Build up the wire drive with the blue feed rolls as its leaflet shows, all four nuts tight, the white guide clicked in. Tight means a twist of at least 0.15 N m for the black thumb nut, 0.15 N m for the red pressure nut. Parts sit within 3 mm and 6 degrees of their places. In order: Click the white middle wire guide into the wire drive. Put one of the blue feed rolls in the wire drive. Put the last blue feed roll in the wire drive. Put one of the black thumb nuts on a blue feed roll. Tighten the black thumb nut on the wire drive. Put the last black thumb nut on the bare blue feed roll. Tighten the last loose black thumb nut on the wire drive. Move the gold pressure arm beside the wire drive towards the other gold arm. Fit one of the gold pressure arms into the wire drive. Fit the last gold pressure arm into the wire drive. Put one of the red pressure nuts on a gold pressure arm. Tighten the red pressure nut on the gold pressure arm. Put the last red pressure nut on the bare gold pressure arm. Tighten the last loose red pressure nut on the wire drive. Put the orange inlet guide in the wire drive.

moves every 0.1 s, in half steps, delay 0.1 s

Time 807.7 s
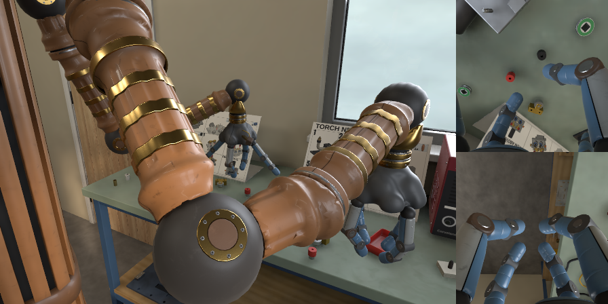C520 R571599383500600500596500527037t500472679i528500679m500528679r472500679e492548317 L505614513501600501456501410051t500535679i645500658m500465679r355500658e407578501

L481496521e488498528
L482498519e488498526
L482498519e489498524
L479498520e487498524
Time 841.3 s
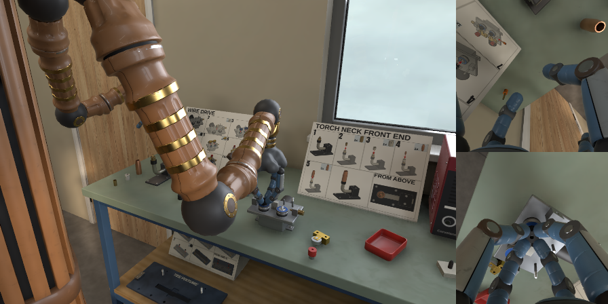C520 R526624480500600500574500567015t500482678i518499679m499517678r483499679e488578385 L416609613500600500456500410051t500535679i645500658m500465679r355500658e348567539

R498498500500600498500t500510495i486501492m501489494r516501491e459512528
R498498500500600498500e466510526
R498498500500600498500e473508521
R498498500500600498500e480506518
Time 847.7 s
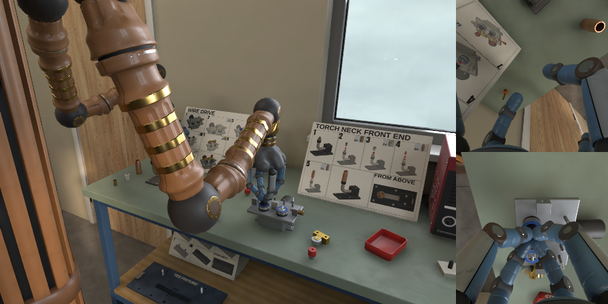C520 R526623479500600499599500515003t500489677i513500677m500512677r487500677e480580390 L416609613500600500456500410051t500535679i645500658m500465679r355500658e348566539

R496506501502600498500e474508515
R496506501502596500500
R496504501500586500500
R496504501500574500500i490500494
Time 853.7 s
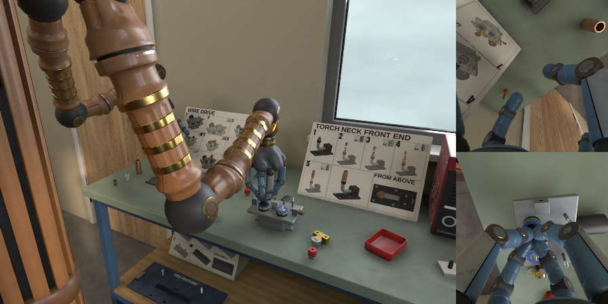C520 R526623479500600500600500507003t500490677i514500677m500513677r488501677e478581391 L416609613500600500456500410051t500535679i645500658m500465679r355500658e348566539

R498504502502598498500
R498504500502594498500e484504509
R498504500500582500500
R498504500500566500500t500505496i491500494m500490494r510499494
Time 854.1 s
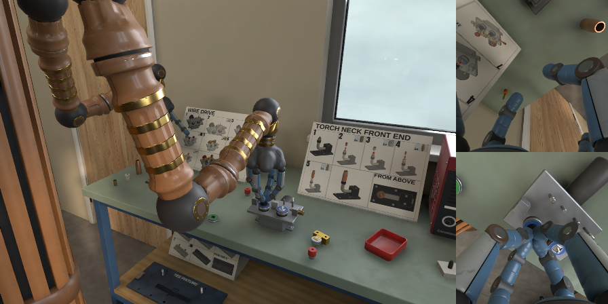C520 R526623479500600500583500445003t500490677i513500677m500513677r488501677e473582394 L416609613500600500456500410051t500535679i645500658m500465679r355500658e348567539

R498504500502548498500t500498498i498500497m500497497r502499497
R498504500502510498500t500489501i507500501m500507501r492499501
R498502500500456500500t500486502i510500502m500511502r488499502
R498498500500416500500i510500503m500512503e520494492
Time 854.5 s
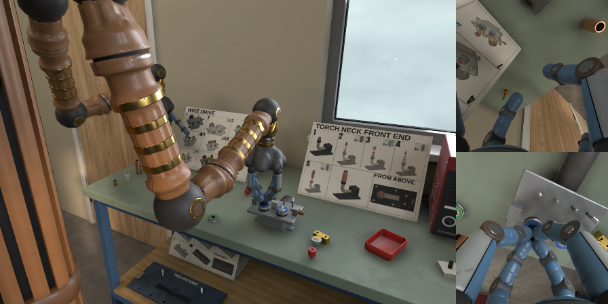C520 R526623479500600500566500424011t500484677i516500677m499515676r484500677e472582395 L416609613500600500456500410051t500535679i645500658m500465679r355500658e348567539

R500496498500400500500m501511503e525494487
R501496496502398500500m500504501e528494485
R499498496502400500500m500500499
R499498496500400500500m500498499
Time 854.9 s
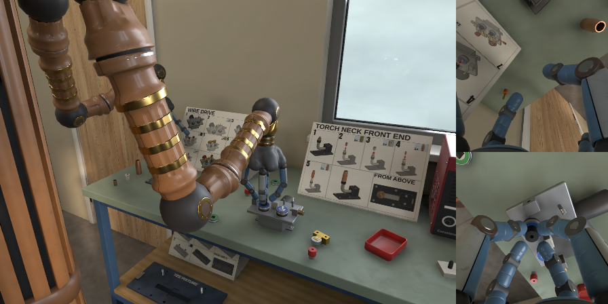C520 R526623480500600500599500490031t500476679i524500679m500526680r476500679e475582393 L416609613500600500456500410051t500535679i645500658m500465679r355500658e348567539

R500498498500398500500e545486481
R500500498500398502500e556482475
R501500496500400502500e561480472
R501498496500400500500e565476471
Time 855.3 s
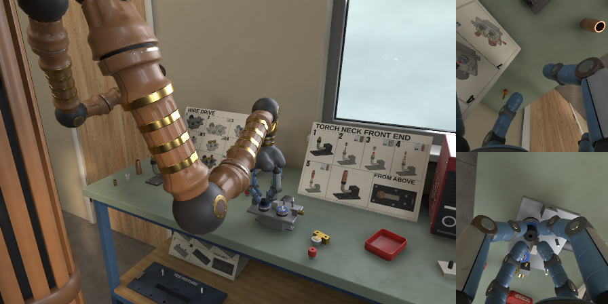C520 R526623480501600500583500555029t500476679i524500679m500524679r476500679e483579388 L416609613500600500456500410051t500535679i645500658m500465679r355500658e348566539

R501498496500400500500e570470470
R499500496500400502500e576464471
R499498496500398502500
R501498496500398502500
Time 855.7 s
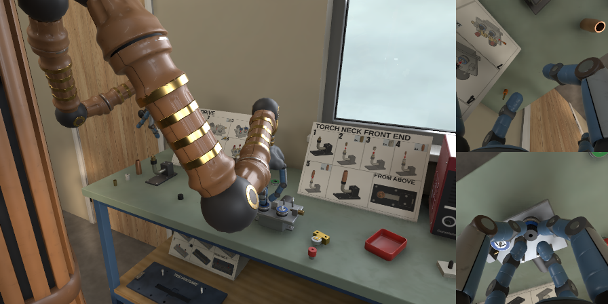C520 R526623480501600500511500599029t500476679i524500679m500524679r475500679e498573381 L416609613500600500456500410051t500535679i645500658m500465679r355500658e348567539

R500498498502400502500
R500498500502400502500
R500498498502400502500
R500498498500400502500
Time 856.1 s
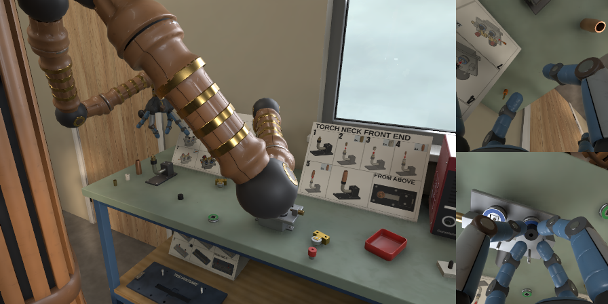C520 R525623480501600500437501578029t500476679i524500679m500524679r475500679e514563376 L416609613500600500456500410051t500535679i645500658m500465679r355500658e348567539

R498496498500400502500
R498496498502398502500
R500498500502398502500
R500498498502400500500
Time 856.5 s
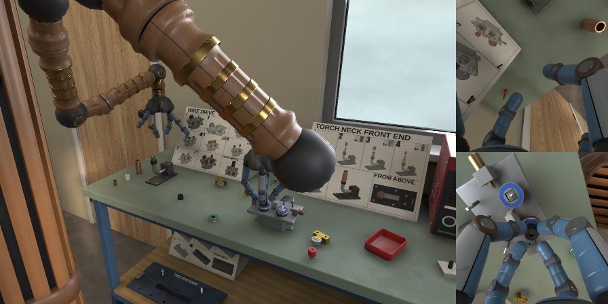C520 R525623480500600499402500521029t500476679i524500679m500524679r475500679e529549375 L416609613500600500456500410051t500535679i645500658m500465679r355500658e348567539

R500498498502400500500
R500500498502410502500t500504500i495500500m500496500r504500500
R500502498500438502500r505500500
R500502498500466500500t500505500i495500500m500495500r505500500
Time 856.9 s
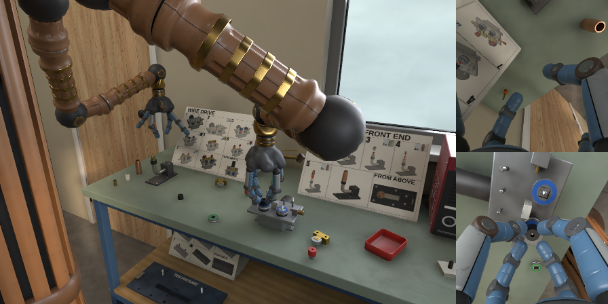C520 R525623479500600500414500449027t500477679i523500679m500524679r476500679e540536378 L416609613500600500456500410051t500535679i645500658m500465679r355500658e348567539

Rt500505500i494500500m500495500r505500500
R498500498502498500500t500505500i495500500m500495500r505500500
Rt500505500i499500500m500495500r506500500
Rt500500499i500500499m500500499r506500500
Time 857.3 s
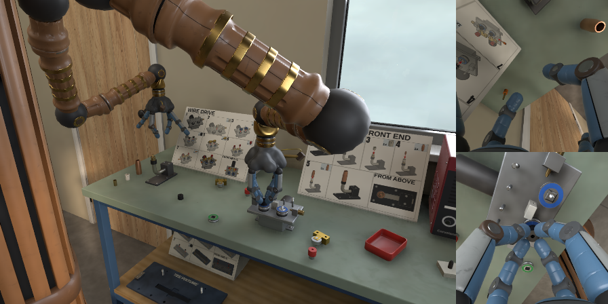C520 R526623479500600500423500436016t500483679i518500680m500519679r482500679e542533378 L416609613500600500456500410051t500535679i645500658m500465679r355500658e348567539

R498500498500518500500t500505497i490500495m500492496r507500496
R498500498500558500500i488500495m500491495r507500495
R498500498500592500500m500492496
R498500498500604500500
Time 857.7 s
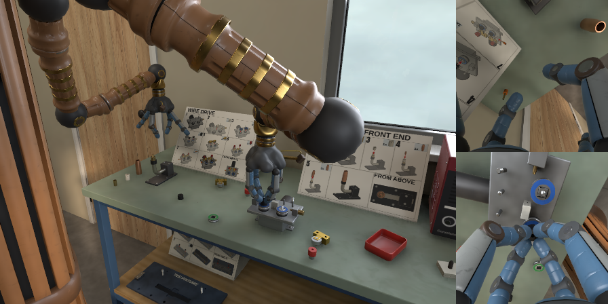C520 R525623479500600500408500461008t500486677i516499679m500514678r486500678e539537377 L416609613500600500456500410051t500535679i645500658m500465679r355500658e348567539

R498504498500606500500t500502499i493501496m500495497r505500497
R498504500500606500500t500503499i492502496m500494497r506500497
R498504500500606500500t500503498i491502495m500493496r507500496
R498504500500606498500t500504498i490502494m500492496r508500495
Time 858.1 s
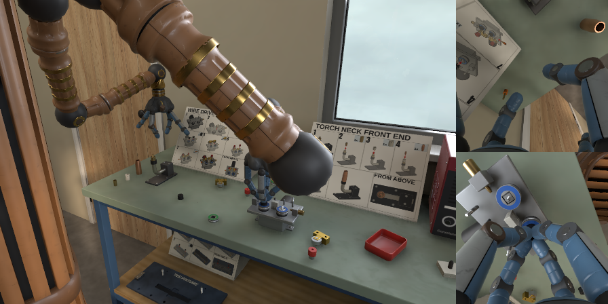C520 R525623480499600500408499539005t500488677i513498678m500513677r487500677e528551375 L416609613500600500456500410051t500535679i645500658m500465679r355500658e348567539

R498504500500606498500t500505497i489502493m500491495r510500494
R498504500500606500500i488502493m500491495r511500494
R498504498500606500500t500506496i486502492m499490494r512500493
R498504498498606500500t500507496m499489493r513500492
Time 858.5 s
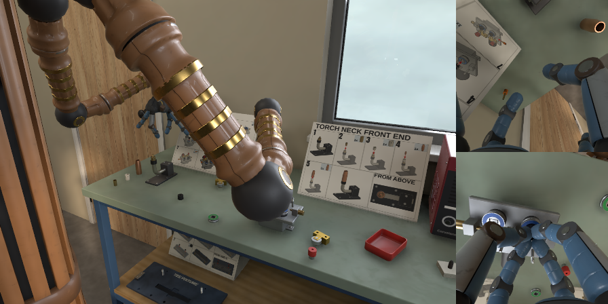C520 R526623480499600500455499589004t500488677i513498678m501512676r487500677e512564376 L416609613500600500456500410051t500535679i645500658m500465679r355500658e348567539

R498504498498600500500t500508496i484503491m499487493r514500492
R496504499500580498500t500508495i483503490m498486492r515499491
R496504497500564498500t500509494m498486491r516498490
R496504497500560500500t500510494i482503489m498485490r518498489
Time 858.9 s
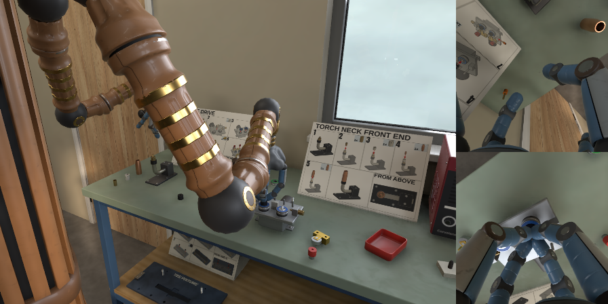C520 R526623480500600500530500595004t500488677i512497677m502511676r487502677e496574382 L416609613500600500456500410051t500535679i645500658m500465679r355500658e348567539

R498504498500560500500t500511493i481503488m498484489r519498488e467514522
R496506497500560500500i480503487m498483488r520498487e469512520
R496506497500554500500t500512492i479503486m498482487r521498486
R500500498500484500500t500513492i478503485m497480487r522497486
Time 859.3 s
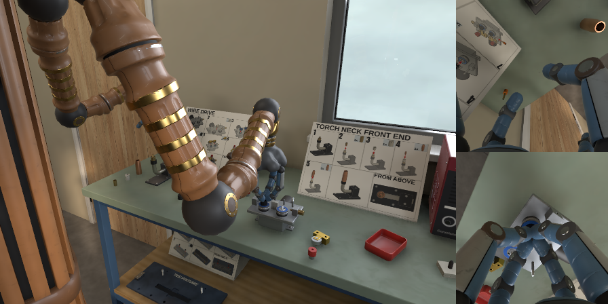C520 R526623480500600500568500574004t500488677i513497677m503512676r487504677e488578385 L416609613500600500456500410051t500535679i645500658m500465679r355500658e348566539

Rt500514491i476504484m496479486r523496484
R501500496m497478485r525497484
Rt500515490i475502482m498478484r525498482
Rm498477484r526498482
R499500496500506500500
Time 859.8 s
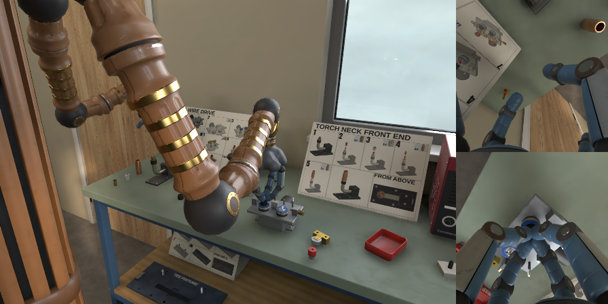C520 R526623480500600500558500581004t500488677i512498677m502511676r486502677e489577385 L416609613500600500456500410051t500535679i645500658m500465679r355500658e348567539

R499502496500522500500
R498504498500530500500
hold
R498504498500506500500
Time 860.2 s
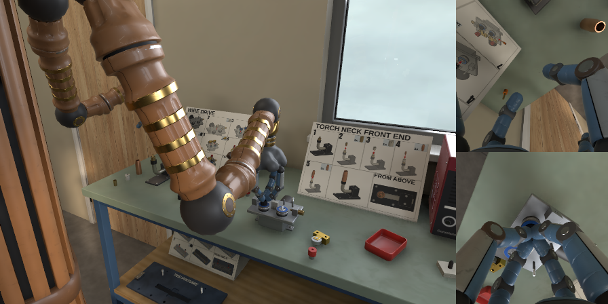C520 R526623480500600500566500575004t500488677i513497677m503511676r487503677e486578386 L416609613500600500456500410051t500535679i645500658m500465679r355500658e348567539

hold
hold
R499500496i475503483m496478485r524496483
R499498496t500506495i486503490m496489492r514496490
Rt500493500i504503498m496505499r497496498
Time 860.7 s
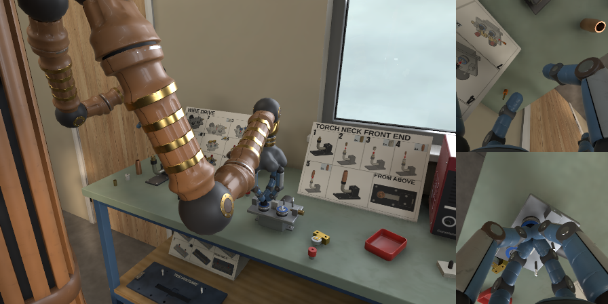C520 R526623480500600500569500572004t500488677i513497677m504511676r487504677e486578387 L416609613500600500456500410051t500535679i645500658m500465679r355500658e348567539

Rt500486502i514503501m496515502r487496501
Rm497517504r485496502
R498494498t500495502i508501503m500509504r492499503
R496480499t500496501i506501502m500506502r494500502e514494501
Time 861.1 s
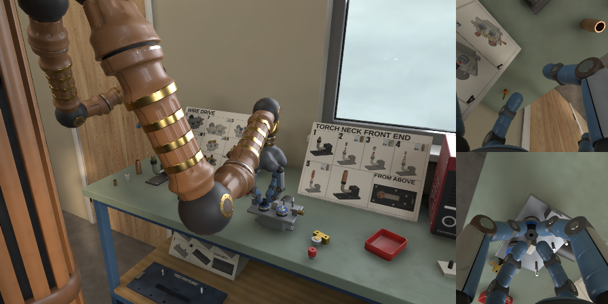C520 R526623480500600500570500572027t500476678i522499677m500523677r477500677e486578387 L416609613500600500456500410051t500535679i645500658m500465679r355500658e348567539

R489464504502500498500e518494504
R461464522504500499500i503500500m500502500r498500500e503498513
R426476544504500499500e488504526
R403494555e481506535
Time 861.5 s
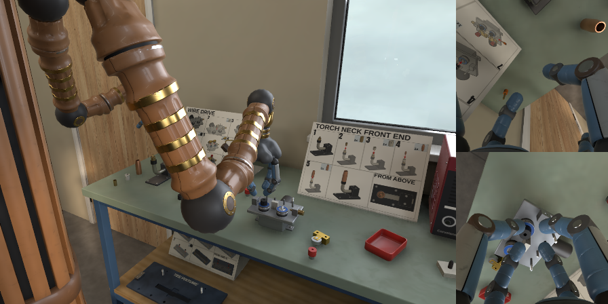C520 R520616484501600502570498571036t500472679i528500679m500528679r472500679e487578388 L416609613500600500456500410051t500535679i645500658m500465679r355500658e348567539

R392508557e478506536
R392516557e484504538
R396520558e491500541
R398522558e498496547
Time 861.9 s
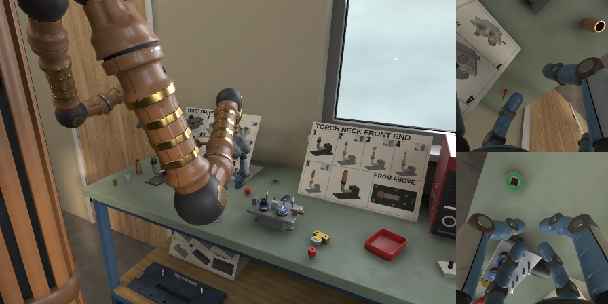C520 R499618496502600502570498571036t500472679i528500679m500528679r472500679e482579396 L415609613500600500456500410051t500535679i645500658m500465679r355500658e348566539

R396522560500498502500e520486551
R396522560e555470560
R396524560e573456570
R398526558502500502500e572448585
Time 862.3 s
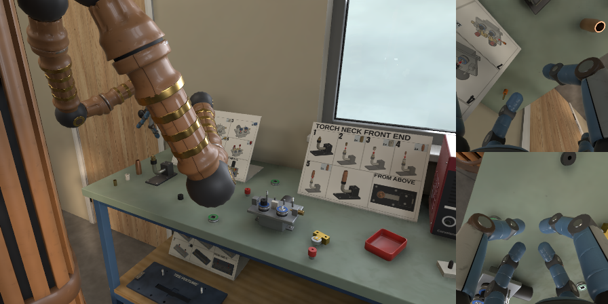C520 R473624511502600500569499572036t500472679i528500679m500528679r472500679e487576408 L416609613500600500456500410051t500535679i645500658m500465679r355500658e348566539

R399528555e560442596
R411538547501500504500e527454585
R431550537e490480559
R461550520e481498525
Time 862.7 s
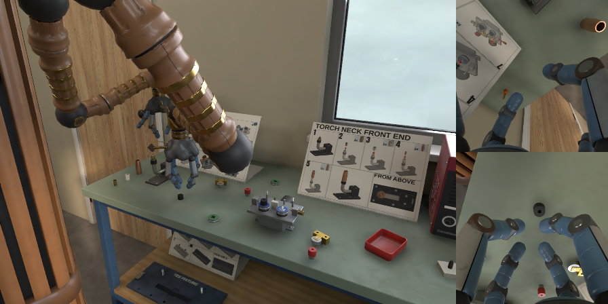C520 R454630522502600499570499572036t500472679i528500679m500528679r472500679e498565428 L416609613500600500456500410051t500535679i645500658m500465679r355500658e348567539

R489540504
R502522498
R505508497
hold
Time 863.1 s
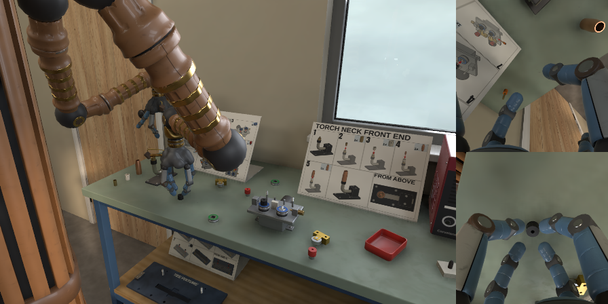C520 R449639525501600500569500572036t500472679i528500679m500528679r472500679e495565431 L416609613500600500456500410051t500535679i645500658m500465679r355500658e348567539

R500498498
hold
hold
R500510498500498500500
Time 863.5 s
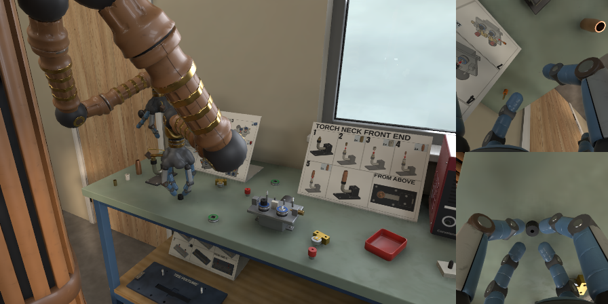C520 R449639525500600500569500572036t500472679i528500679m500528679r472500679e495565431 L416609613500600500456500410051t500535679i645500658m500465679r355500658e348567539

R500520498
R500524498
R500522498
hold
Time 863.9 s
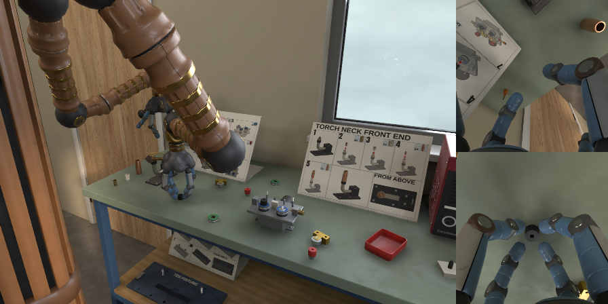C520 R449644525500600500569500573036t500472679i528500679m500528679r472500679e494565431 L416609613500600500456500410051t500535679i645500658m500465679r355500658e348567539

R500502498
Rt500503500i497500500m500496500r503500500
Rt500506500i495500500m500494500r505500500
hold
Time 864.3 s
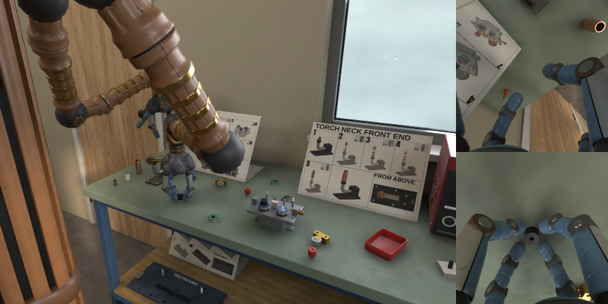C520 R449645525500600500569500573033t500474679i527500679m500526679r473500679e493566431 L416609613500600500456500410051t500535679i645500658m500465679r355500658e348567539

Rt500506500i495500500m500494500r505500500
Rt500506500i495500500m500494500r505500500
Rt500506500i495500500m500494500r505500500
Rt500506500i495500500m500493499r506500500
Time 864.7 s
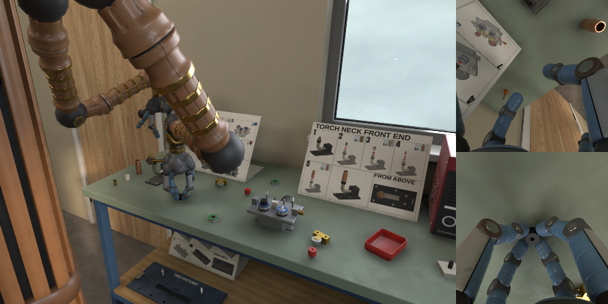C520 R449645525500600500569500573020t500480679i522500679m500520680r478500679e494566431 L416609613500600500456500410051t500535679i645500658m500465679r355500658e348567539

Rt500500499i494500500m500498499r506500500
Rt500504498i498500499m500495498r502500499
Rt500508496i492500495m500488494r508500495
Rt500513494i485500491m500482490r514500491
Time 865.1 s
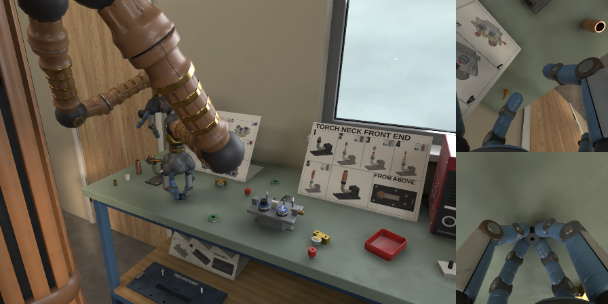C520 R449645525500600500569500573018t500481680i519500680m500519681r482500680e494566431 L416609613500600500456500410051t500535679i645500658m500465679r355500658e348567539

Rt500515492i481500489m500478488r518500489
hold
R501494496
R501478496
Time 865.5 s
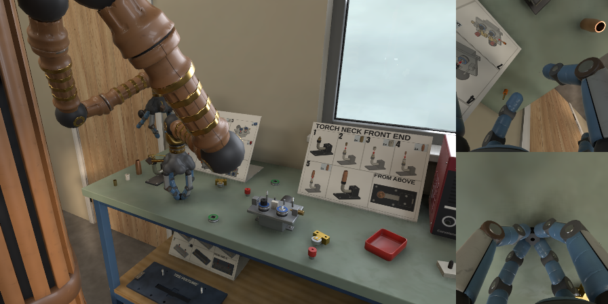C520 R449645525500600500569500573015t500483680i518500679m500518680r483500678e494566431 L416609613500600500456500410051t500535679i645500658m500465679r355500658e348567539

R508460491500494500500
R537446477500474500500e546482485
R567444461500452500500e574472468
R589450445500436502500e589462453
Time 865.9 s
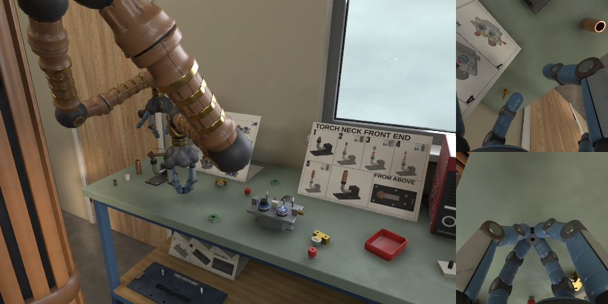C520 R455636522500600501558499581015t500483680i518500679m500518680r483500678e498564428 L415609613501600500456500410051t500535679i645500658m500465679r355500658e348567539

R601458435498428502500e595454444
R606464432498426500500e598444443
R606468432496426499500e595434444
R607468437496426499500e589426445
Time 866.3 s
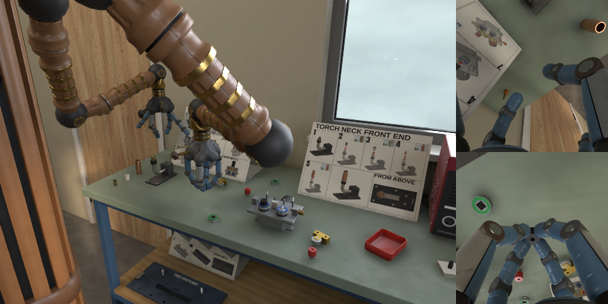C520 R474628511500600502515498599015t500483679i518500679m500518680r483500678e519555415 L416609613500600500456500410051t500535679i645500658m500465679r355500658e348567539

R609466439496426499500e586420442
R607464437498426502500e580414441
R607462437498426502500
R607464437498426500500
